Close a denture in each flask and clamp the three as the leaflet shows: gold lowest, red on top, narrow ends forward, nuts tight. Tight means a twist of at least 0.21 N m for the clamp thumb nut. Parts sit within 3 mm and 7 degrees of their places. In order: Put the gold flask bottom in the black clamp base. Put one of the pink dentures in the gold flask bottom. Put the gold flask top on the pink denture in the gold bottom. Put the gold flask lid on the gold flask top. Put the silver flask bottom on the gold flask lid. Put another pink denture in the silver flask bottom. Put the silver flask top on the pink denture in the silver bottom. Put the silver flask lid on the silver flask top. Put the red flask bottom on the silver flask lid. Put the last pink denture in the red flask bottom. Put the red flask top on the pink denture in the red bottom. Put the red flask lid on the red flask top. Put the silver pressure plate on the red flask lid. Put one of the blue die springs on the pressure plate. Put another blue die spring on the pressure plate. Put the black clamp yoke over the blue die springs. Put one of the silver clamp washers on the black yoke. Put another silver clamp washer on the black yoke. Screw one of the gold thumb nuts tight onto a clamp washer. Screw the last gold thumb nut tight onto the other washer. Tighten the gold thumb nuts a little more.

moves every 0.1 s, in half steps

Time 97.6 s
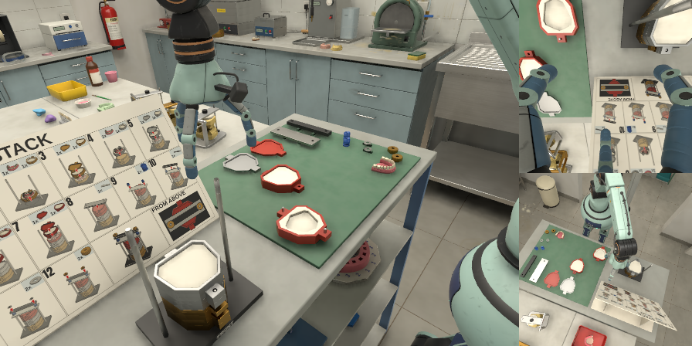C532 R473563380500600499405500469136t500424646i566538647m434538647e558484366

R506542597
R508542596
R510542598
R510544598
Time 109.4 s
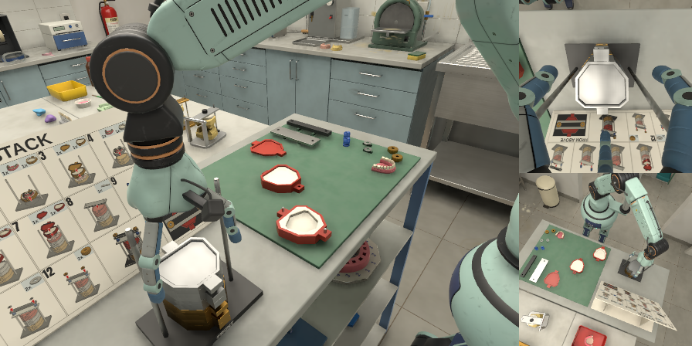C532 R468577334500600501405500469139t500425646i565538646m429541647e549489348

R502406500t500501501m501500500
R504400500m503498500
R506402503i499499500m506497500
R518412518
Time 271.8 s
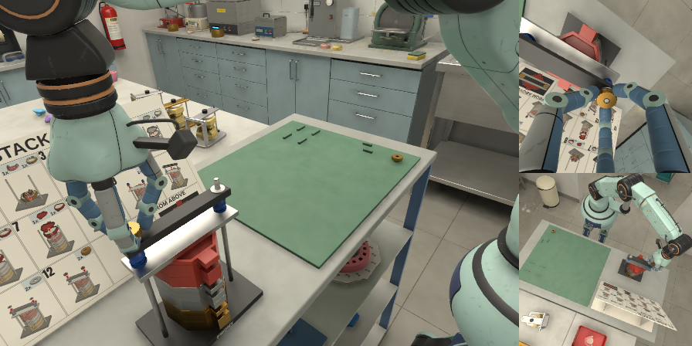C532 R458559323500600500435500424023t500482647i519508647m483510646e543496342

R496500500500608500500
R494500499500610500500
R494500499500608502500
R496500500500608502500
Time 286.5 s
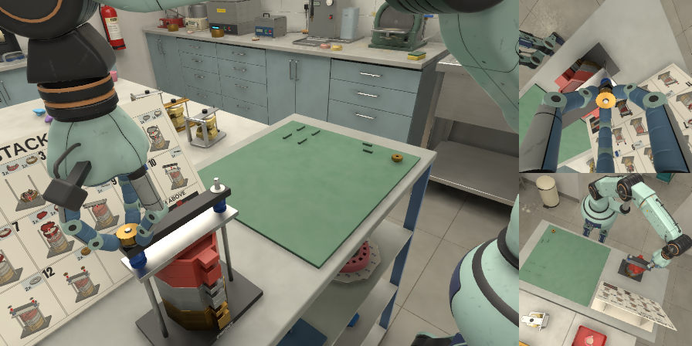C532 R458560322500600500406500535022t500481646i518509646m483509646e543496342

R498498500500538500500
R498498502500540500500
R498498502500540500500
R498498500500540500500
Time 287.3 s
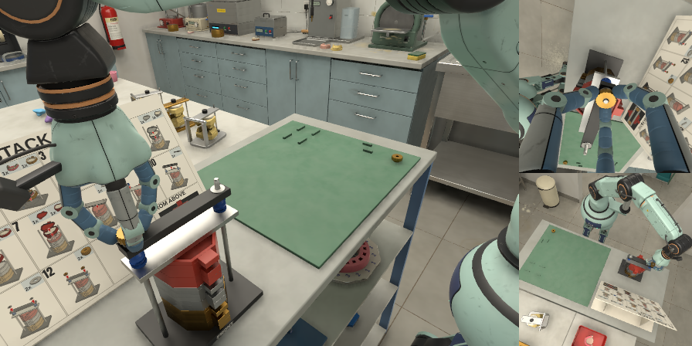C532 R458560322500600500445500583022t500481646i518509646m483509646e543496342

R498498502500540500500
R498498500500538500500
R498498500500538500500
R498498500500540502500
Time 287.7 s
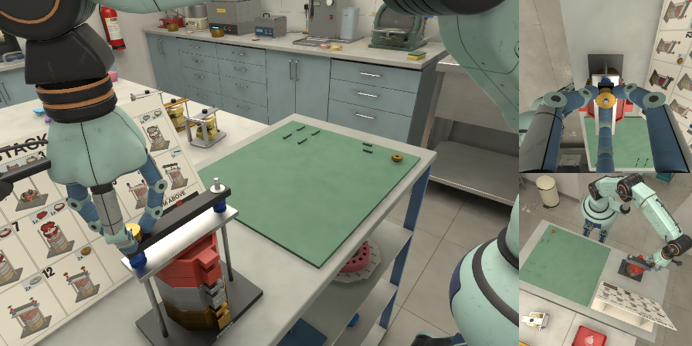C532 R458560322500600500471500596022t500481646i517509646m483509646e542497342

R498498502500540502500i476488486m523487485
R498498502500538500500
R498498502500540500500
R498498502500540500500
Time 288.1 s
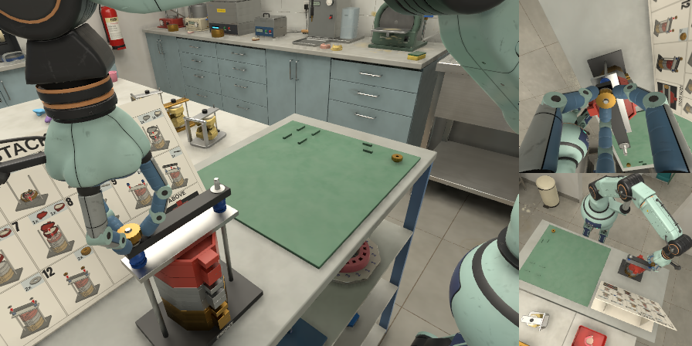C532 R458560322500600500498500600022t500481646i517509646m483509646e543496342

R498498502500540500500
R498498502500538500500
R498498502500540500500
R498498502500540500500
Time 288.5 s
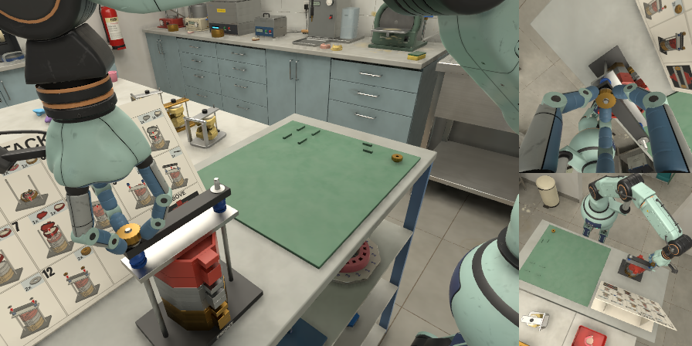C532 R458560322500600500531500595022t500481646i517509646m483509646e542497342

R498498502500540500500
R500498502500538500500
R500498502500538502500
R500498502502540502500
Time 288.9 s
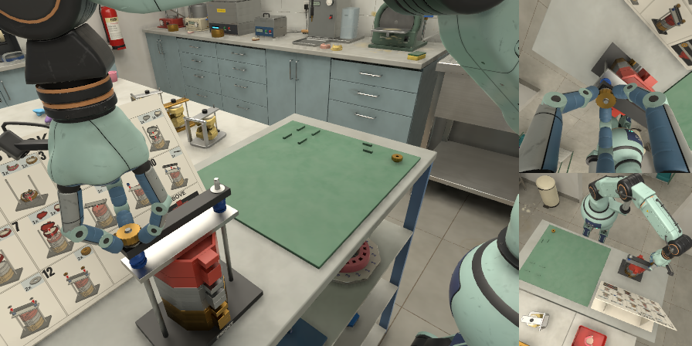C532 R458560322500600500558500582022t500481646i518509646m483510646e543496342

R500498502500540500500
R498498502500540498500
R500498502500538500500
R500498502500536500500
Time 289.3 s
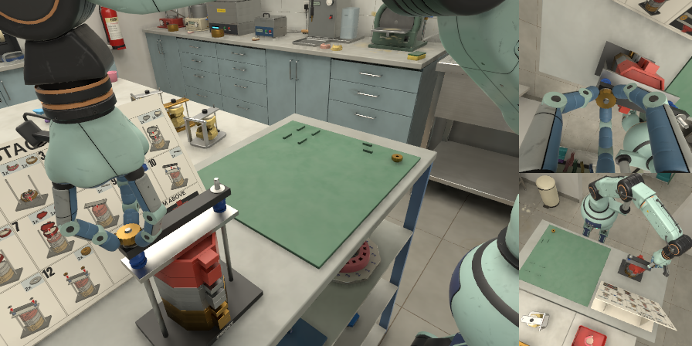C532 R458560322500600500579500561022t500481646i518509646m484510646e543496342

R500498502500522500500
R500498502500508500500
hold
hold
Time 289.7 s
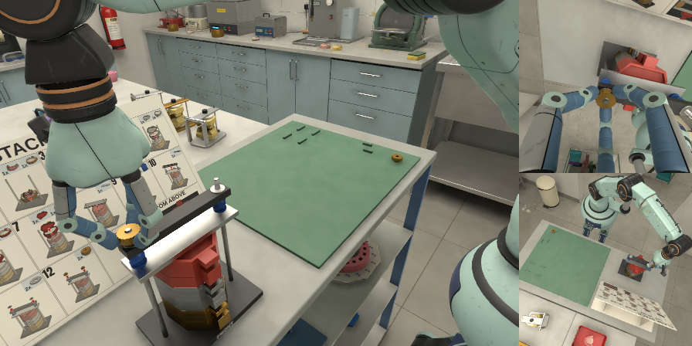C532 R458560322500600500585500553022t500481646i518509646m484510646e543496342

Rt500510496i487494495m512492494
R500496502t500499500i499500500m501500500
R500494502t500498500i502501500m498501500
R500494502t500496500i503502500m497502500
R500488502t500494499i505503499m495503499
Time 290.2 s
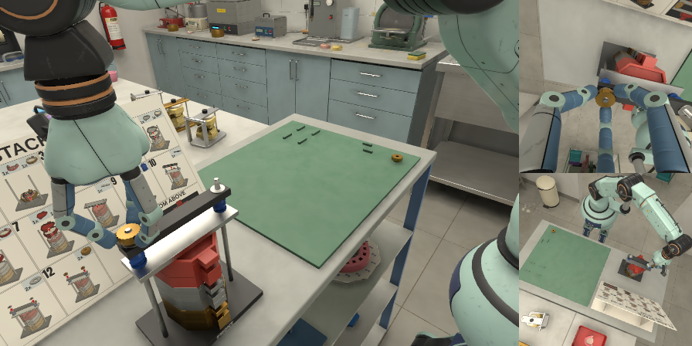C532 R458559322500600500585500553027t500479647i519510647m481511647e543496342

R502480502t500494500i504503500m495503500
R505466505t500496500
R513452510m498501500
R536454535500502500500
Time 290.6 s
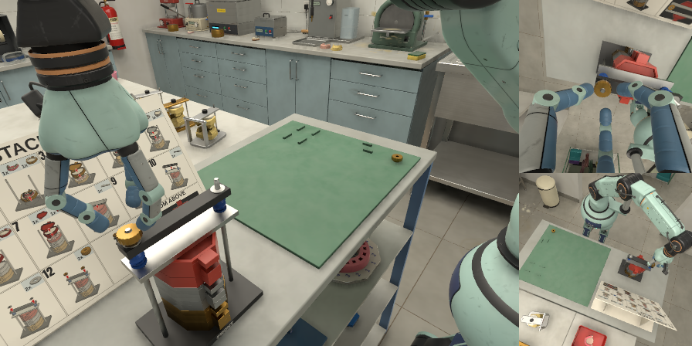C532 R459552324500600500585500553038t500473646i523513646m476514647e544495342

R561464560500504500500i500501500
R577478574500504500500
R581490577500504500500
R580502572500504498500
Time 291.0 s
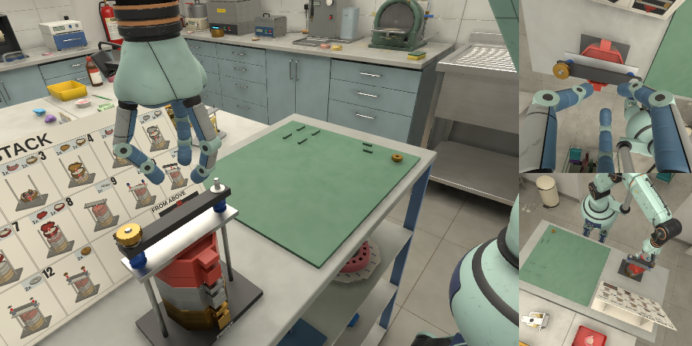C532 R474547338499600500587501550038t500473646i523513646m476514646e561481351

R576510570500504498500
R576518570
R578524570502504498500
R576528572502504498500
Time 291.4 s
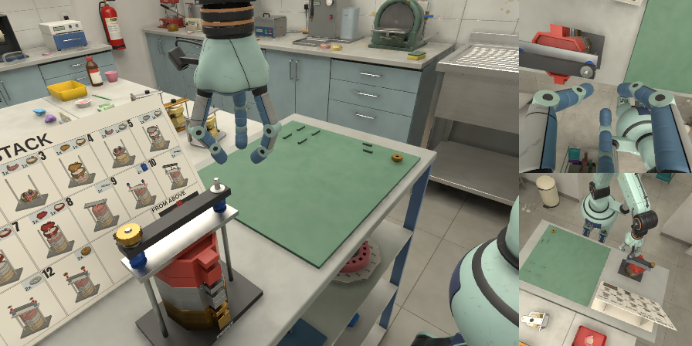C532 R491551354499600500588501548038t500473646i523513646m476514646e577473358

R573532574500504498500
R575536576500504498500
R575536576502504500500
R575536574502504500500
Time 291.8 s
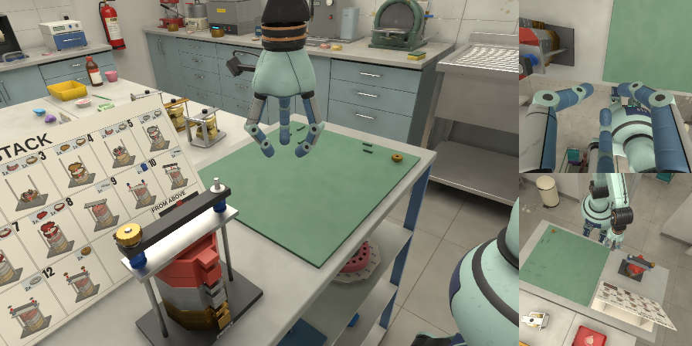C532 R508558371499600500589501545038t500473646i523513646m476514646e590469360

R574534572
R572532571500504498500
R572532569
R574534570502504498500
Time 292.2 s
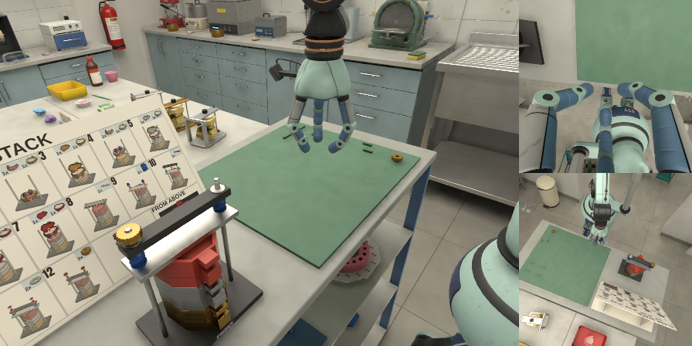C532 R524566386500600499590501543038t500473646i523513646m476514646e599467360

R574536572
R572536571502504500500
R571536573502504500500
R573534574502504498500
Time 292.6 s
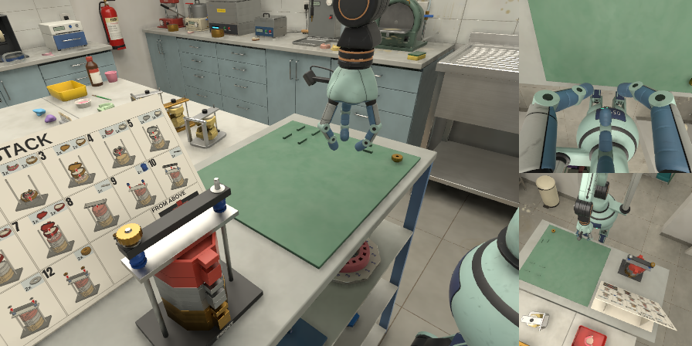C532 R540574402499600499592501540038t500473646i523513646m476514646e602467359

R573534574502504498500
R575534576502504498500
R575534578
R575534578502504498500
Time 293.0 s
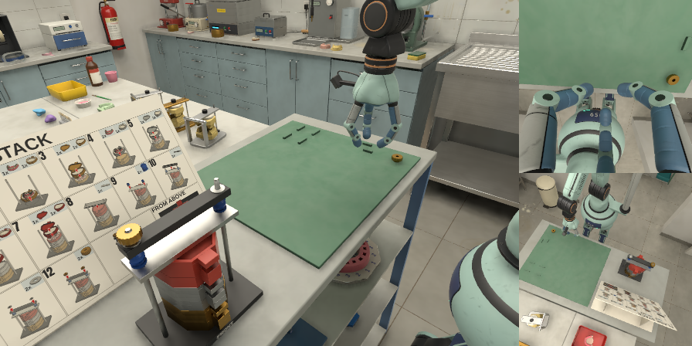C532 R557581418499600499593501537038t500473646i523513646m476514646e599467362

R571534575502504498500
R572536571500504498500
R574538572
R574540572502504498500
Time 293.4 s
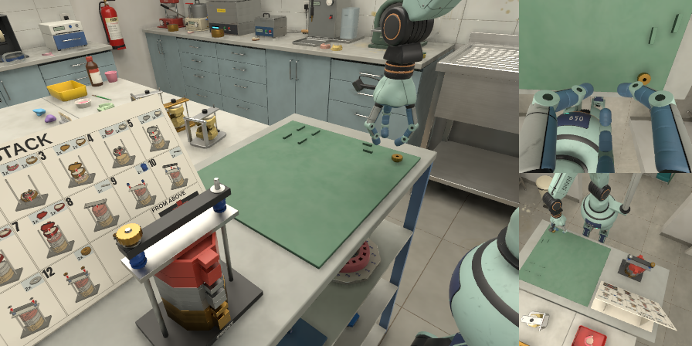C532 R573589434499600499594501535038t500473646i523513646m476514646e596470373

R570544571
R552550555502502498500
R532552536502502498500
R516544518
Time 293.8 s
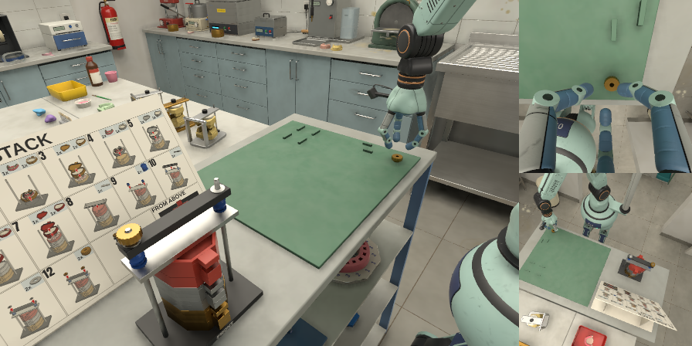C532 R584598445499600499594501533038t500473646i523514646m476514646e596474386

R507530507
R502518502
hold
hold
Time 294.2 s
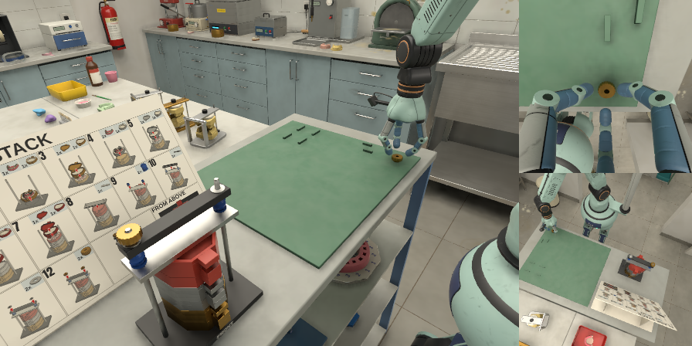C532 R586604446500600500595500532038t500473646i523514646m476514646e595476390

hold
R502508502
R504518502
R502524502
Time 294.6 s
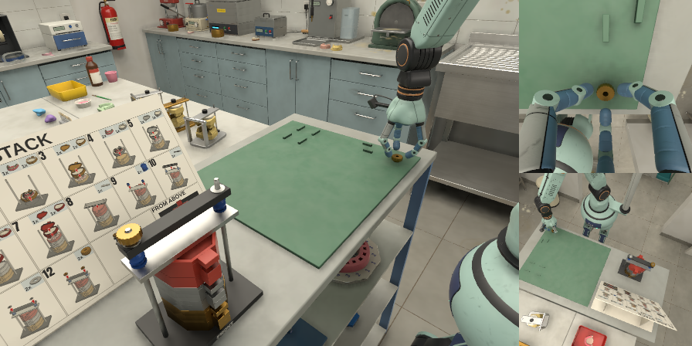C532 R586606447500600500595500532038t500473646i523514646m476514646e595477391

R500522500
R500516500
R502510500
hold
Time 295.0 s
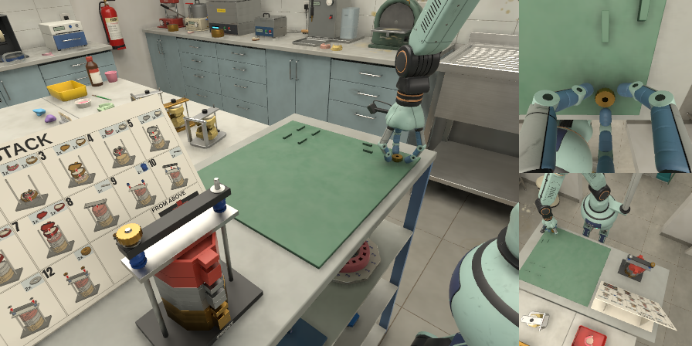C532 R586610447500600500595500532038t500473646i523514646m476514646e594478394

R500502500
hold
hold
Rt500505500i496498500m504498500
hold
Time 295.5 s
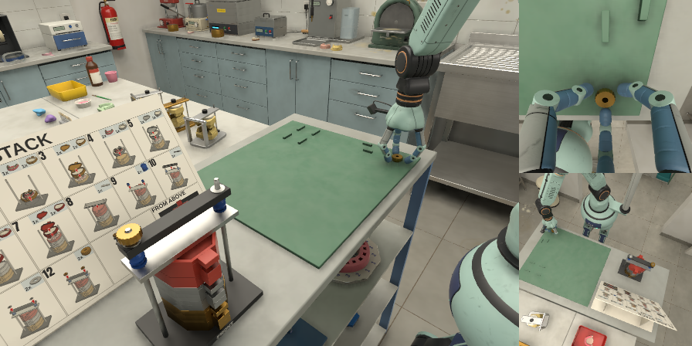C532 R586610447500600500595500532037t500474646i523513646m477514646e594478394

Ri496498500m504498500
Rt500505500i496497500m504498500
Ri496497500m504498500
Rt500502500i496497500m504497500
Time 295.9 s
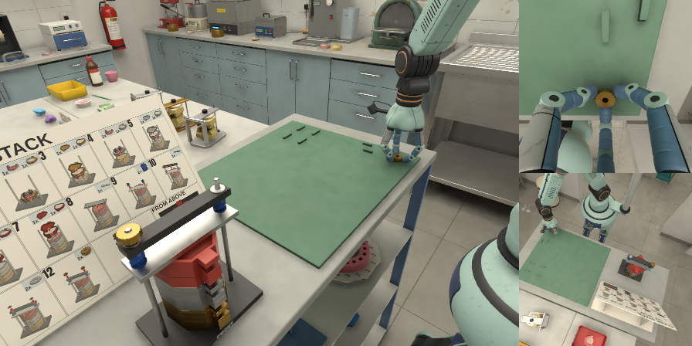C532 R586610447500600500595500532026t500479647i518510647m481511647e594478394

Rt500502499i497499499m502498499
Rt500507497i492495496m508495496
Rt500512494i486492492m514492492
Rt500514494i484491491m516491491
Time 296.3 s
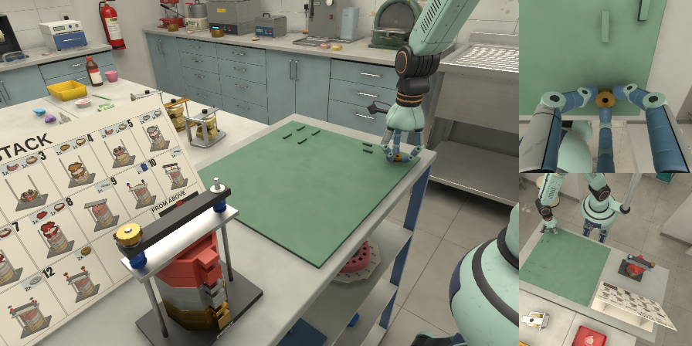C532 R586610447500600500595500532024t500480646i517510646m482510646e594478394

Rt500513494
hold
hold
R500490500i485490492
R498480500
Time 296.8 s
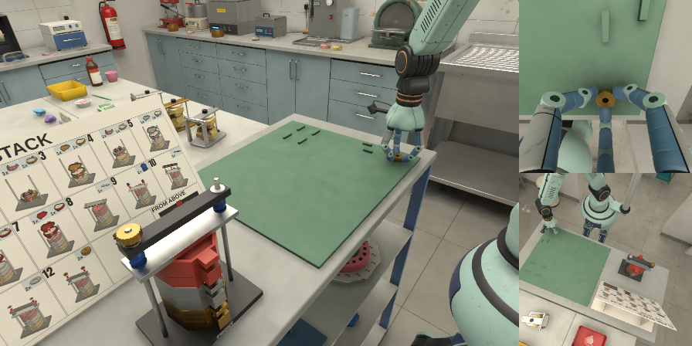C532 R586609447500600500595500532023t500481646i517510646m483510646e594478394

R495466495
R488454486500492500500
R471448470500466500500
R455452458500438500500
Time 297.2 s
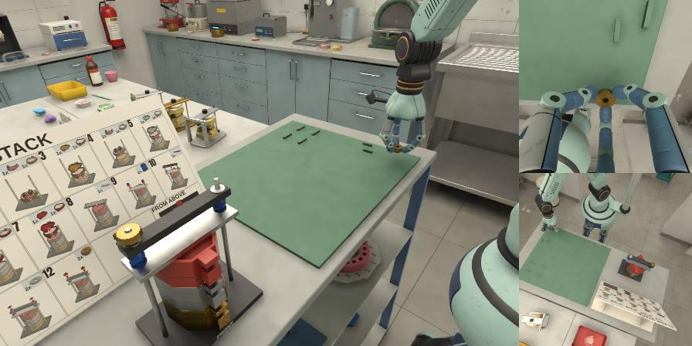C532 R583600443500600501590500543023t500481646i517510646m483510646e595474385

R447460453498422500500
R448468451498418500500
R448474451500418500500
R448474451500418500500
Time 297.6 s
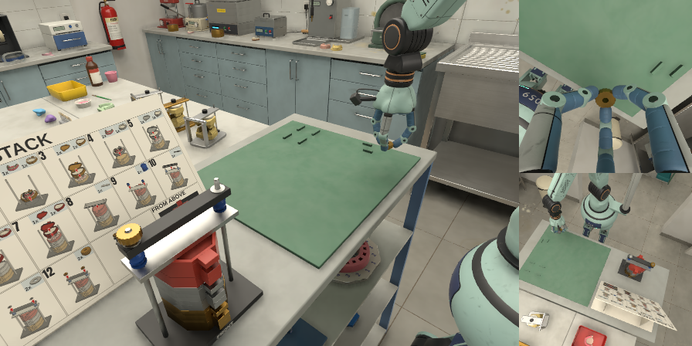C532 R573593434500600501557499582023t500481646i517510646m483510646e595470374

R449474453498418500500
R449474455498418500500
R449476455498420500500
R448476451498418502500
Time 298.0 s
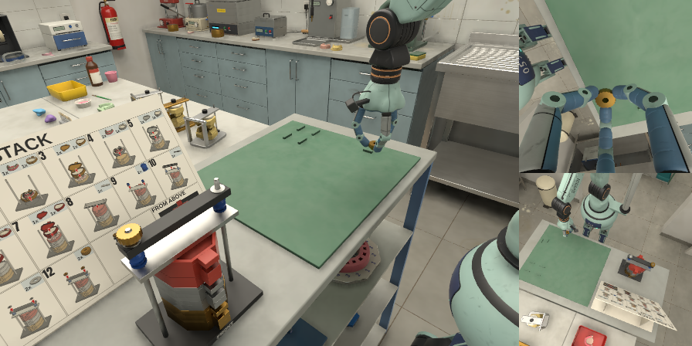C532 R560587423501600501490499599023t500481646i517510646m483510646e597468367

R448476451498418502500
R449474453498418500500
R449474455498420500500
R450476451498420502500
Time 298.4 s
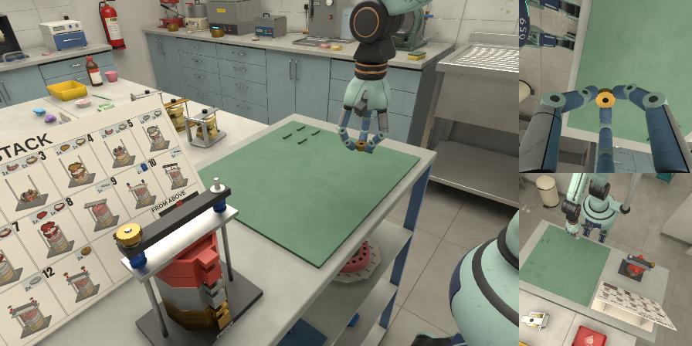C532 R549581412501600501434500575023t500481646i517510646m483510646e599467362

R448476451498418502500
R450474451498418500500i485490491m514491493
R449474453498420500500
R447474455500418502500
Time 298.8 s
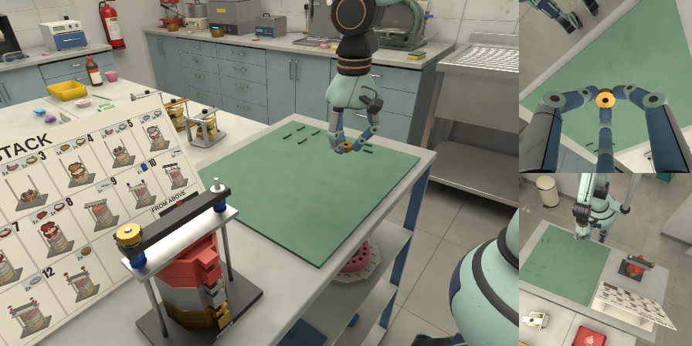C532 R539576403501600500404501530023t500481646i517510646m483510646e599467361

R449474455498418502500
R449474455498420500500
R447472455500418500500
R447474455500418500500
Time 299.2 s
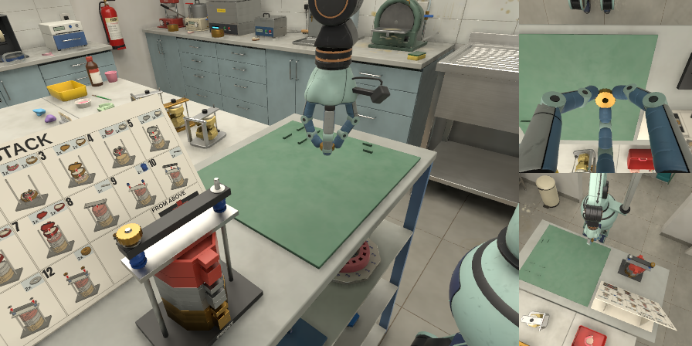C532 R526570392500600501408501460023t500480646i517509646m482510646e597467361

R447476453498418500500
R448476449498418500500
R450476449498418500500
R450474451498418502500
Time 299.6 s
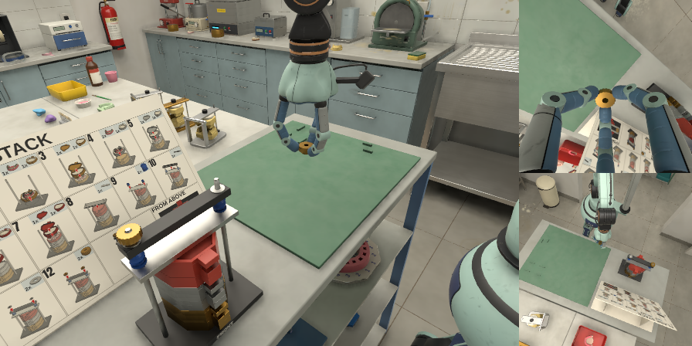C532 R515564381501600501449501414023t500480646i517509646m482510646e593468361

R449474453498418502500
R447474453500418500500
R447474453500418500500
R450476451498418500500
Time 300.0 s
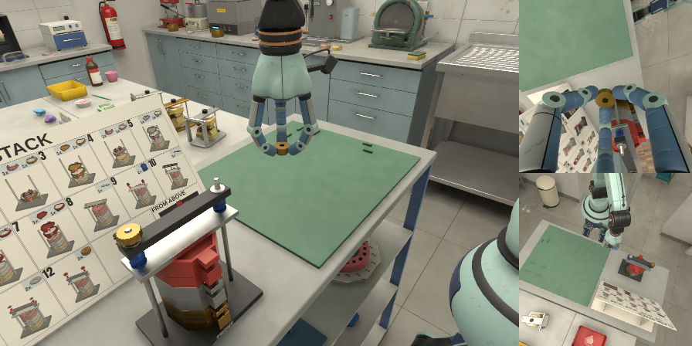C532 R505559372500600501500501400023t500480646i517509646m482510646e586470361

R450476451498418500500
R449474453500418502500
R447474453500418502500
R448474451498418500500
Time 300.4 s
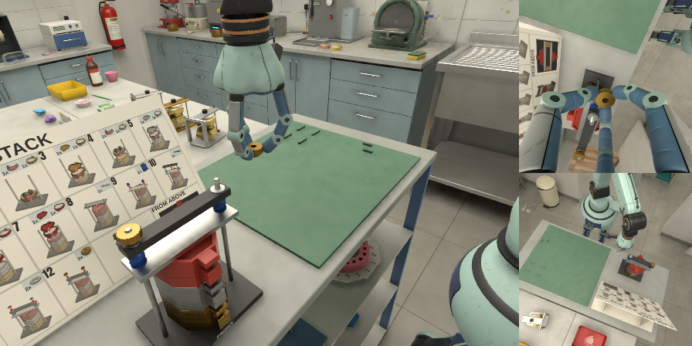C532 R492553360500600501565501424023t500480646i517509646m482510646e577473359

R448478449498422500500
R450486451500432500500
R461500461500456500500
R475514475498482502500
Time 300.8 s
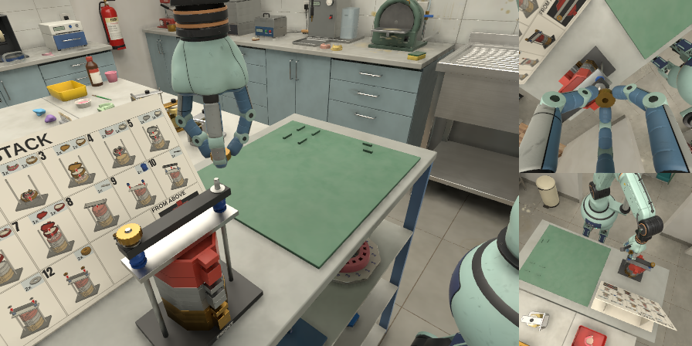C532 R482550350501600501593499463023t500480646i517509646m482510646e568477356

R487516488
R497512496m515493493
R498506498
hold
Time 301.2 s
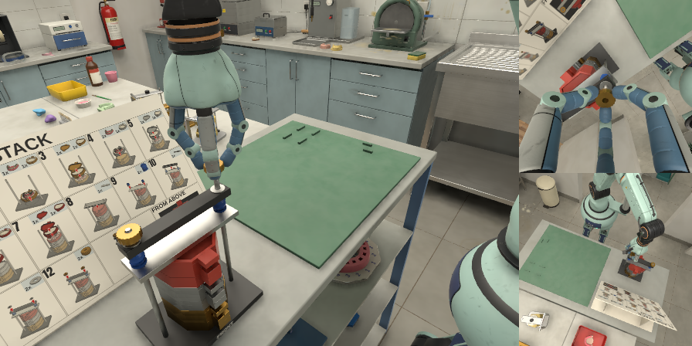C532 R480553348500600500594500465023t500481646i517509646m483510646e566478355

hold
hold
hold
R502502498
R502506498
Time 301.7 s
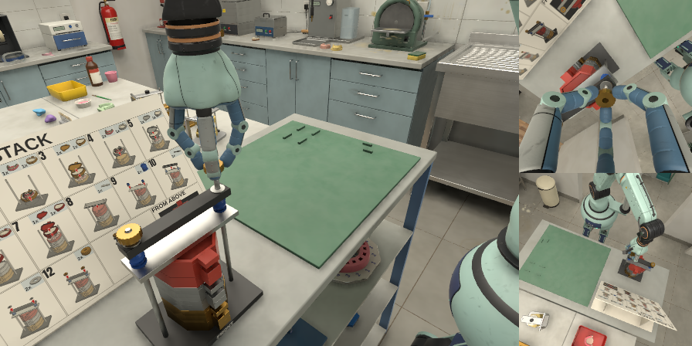C532 R480553348500600500594500465023t500481646i517509646m483511646e566478355

R500510500
R500512500
R500512500
R500510500
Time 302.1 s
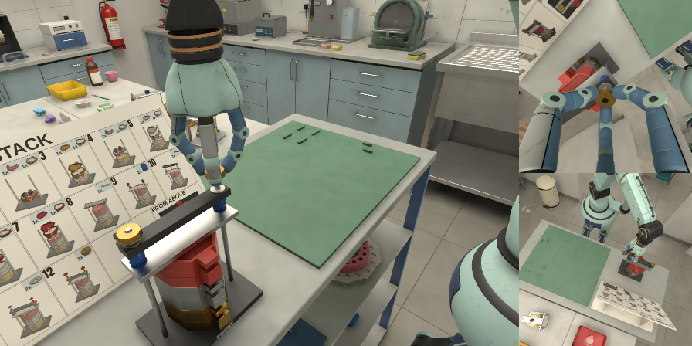C532 R480555348500600500594500465023t500481646i517509646m483511646e566478355

R500510500
R502510500m514491493
R502512502
R500510502
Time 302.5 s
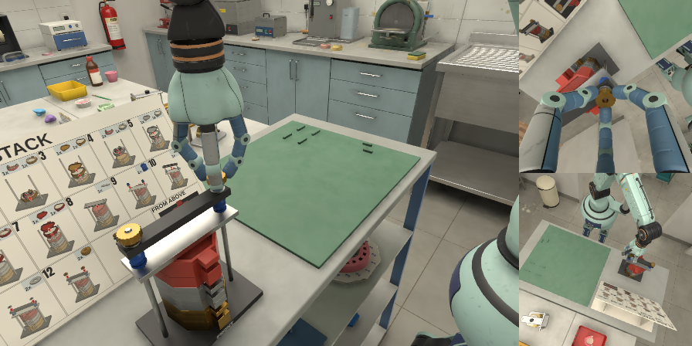C532 R481558348500600500594500465023t500481646i517509646m483510646e566478355

hold
hold
R500502500502516500500
R498504498502536500500t500511495i487491493m514492493
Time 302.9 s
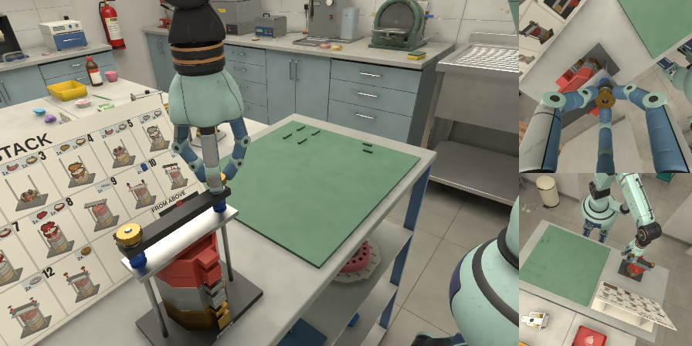C532 R480558348500600500592500460023t500481646i517509646m482511646e565478355

R498504498500564500500
R500504498500590500500m512492494
R500504500500602500500t500510496i486493493m511491494
R498504500500604500500
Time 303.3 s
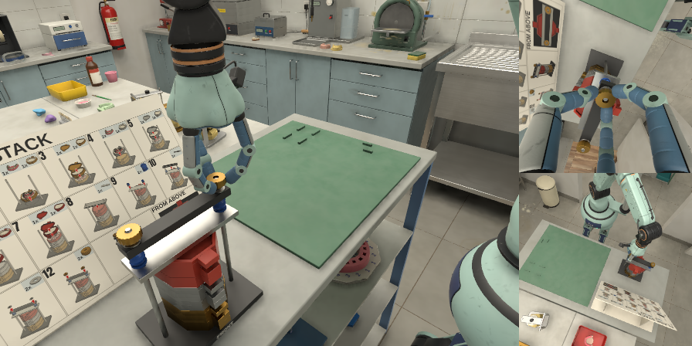C532 R480558348500600501554501416023t500480646i518508646m484511646e565478355

R498504500498604500500m510490495
R498504500498604500500
R498504500500604500500
R498504498500606498500
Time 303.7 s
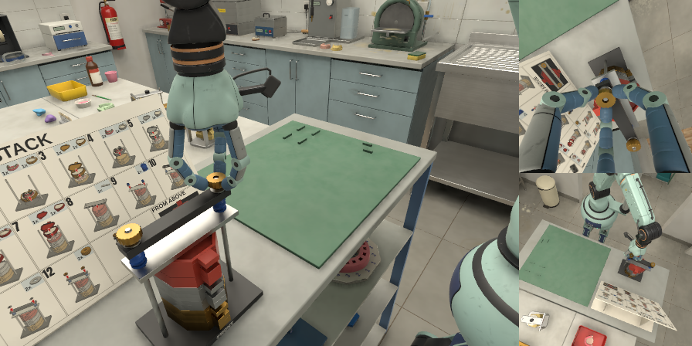C532 R480558348500600500488500401024t500480646i518509646m484511646e565478355

R498504498500604500500
R498504500500602500500i486495494
R498504500500604500500
R498504500500604500500
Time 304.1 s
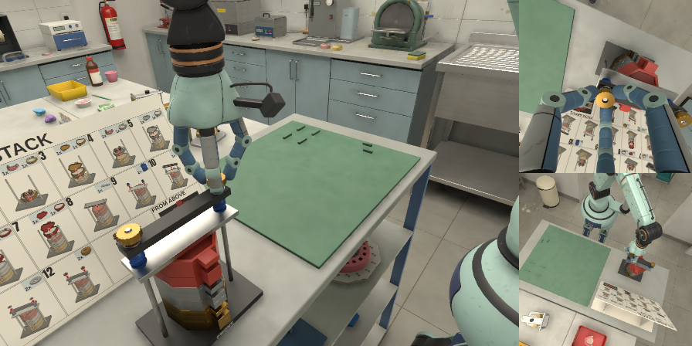C532 R480558348500600500416500445024t500480646i517509646m483510646e565478355

R498504500500604500500
R498504500500604500500
R498504500500604502500
R500504500500602502500
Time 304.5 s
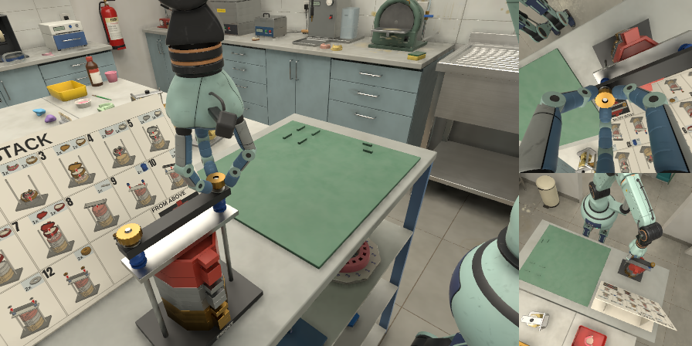C532 R480558348500600501402500520024t500480646i517509646m483510646e565478355

R500504502500604500500
R500506502500604500500
R500504502500604500500
R500504502500604500500
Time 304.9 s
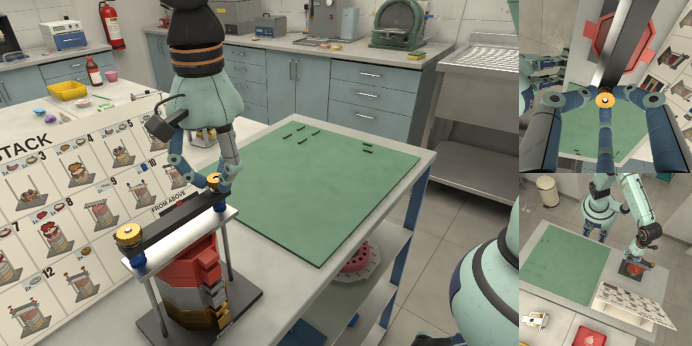C532 R480558348500600500444500583024t500480646i517510646m483510646e565478355

R500504500500602500500
R500504500500604500500i488493494
R500504500500604500500
R500504500500604500500
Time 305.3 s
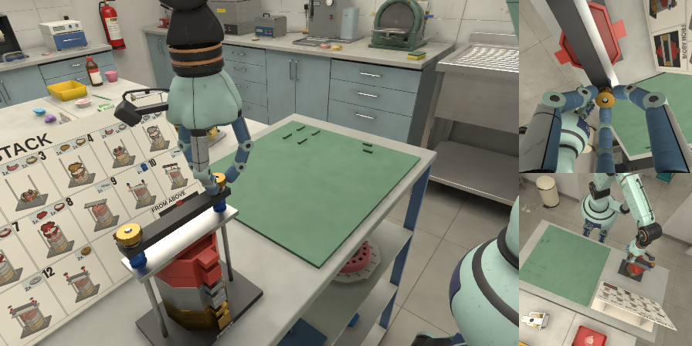C532 R480559348500600500518500598024t500480646i517509646m483510646e565478355

R500504500500606500500
R500504500500606500500
R500506500502604500500
R500506500502596500500
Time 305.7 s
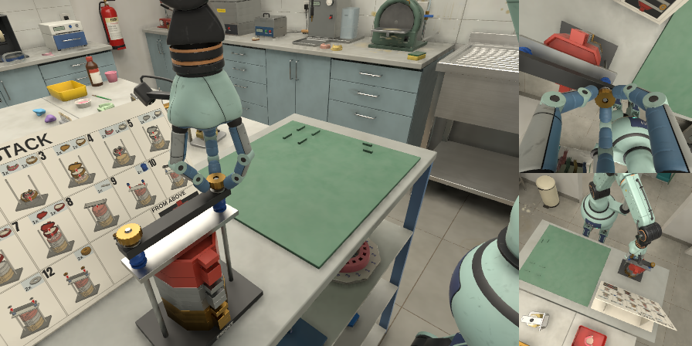C532 R480559348500600500582500557024t500480646i517509646m483510646e565478355

R500504500500560500500
R500504500500522500500
hold
hold
